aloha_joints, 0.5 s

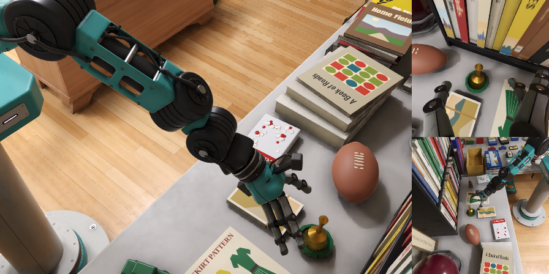R joints -26 70 65 6 -6 87, 748 318 110, 75 25 -62, 40 -91 11, 96, tips 0 -58 122, 19 86 109, 0 53 123, -19 86 109. Camera 858 -82 756, -42 50 -76, 77 64 -1
[-0.451, 1.215, 1.136, 0.104, -0.109, 1.519, 0.91, 0.000, -0.058, 0.122, 0.019, 0.086, 0.109, 0.000, 0.053, 0.123, -0.019, 0.086, 0.109]

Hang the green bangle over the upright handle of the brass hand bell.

[-0.453, 1.032, 1.356, 0.106, -0.143, 1.524, 0.90, 0.000, -0.056, 0.122, 0.019, 0.086, 0.109, 0.000, 0.053, 0.123, -0.019, 0.086, 0.109]
